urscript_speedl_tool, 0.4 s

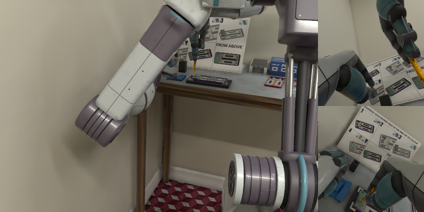R 167 315 1396, 0 100 8, 31 -8 95, 0, tips 21 46 153, 25 69 155, 9 56 79. L 85 351 1494, 44 36 82, 4 91 -42, 0, tips 22 -45 154, 25 -71 155, 9 -55 93. Base. Camera 1254, 1 37 93, 100 -3 0

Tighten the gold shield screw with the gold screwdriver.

speedl(in_tool([-0.001, 0.000, 0.001, -0.02, -0.05, 0.47]), a=5) # right
rq_move(255) # right
set_thumb([0.000, 0.000, 0.000]) # right
set_index([0.000, 0.000, 0.000]) # right
set_middle([0.000, 0.000, 0.000]) # right
speedl(in_tool([0.000, 0.000, 0.000, 0.00, 0.00, 0.00]), a=5) # left
rq_move(254) # left
set_thumb([0.000, 0.000, 0.000]) # left
set_index([0.000, 0.000, 0.000]) # left
set_middle([0.000, 0.000, 0.000]) # left
set_base([0.000, 0.000, 0.000])
